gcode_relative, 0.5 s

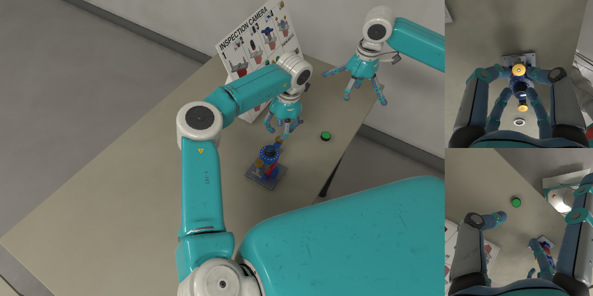R 499 -276 219, 0 0 -100, -55 84 0, 50, tips 0 -32 123, 93 0 111, 0 32 123, -95 0 110. L 470 -49 156, -1 1 -100, -24 -97 0, 35, tips 0 24 123, 24 0 123, 0 -24 123, -24 0 124. Camera -109 305 897, 60 -18 -78, -29 -96 0

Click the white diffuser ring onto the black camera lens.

T1 G91 G1 X0.0 Y0.0 Z0.0 A0.0 B0.0 C0.0 S50.5
T2 G91 G1 X-19.1 Y32.7 Z18.7 A0.0 B0.1 C0.5 S74.5
T2 M100 (thumb) 0.0 13.4 0.1
T2 M100 (index) 13.1 0.0 0.0
T2 M100 (middle) 0.0 -13.1 0.0
T2 M100 (ring) -13.0 0.0 0.0
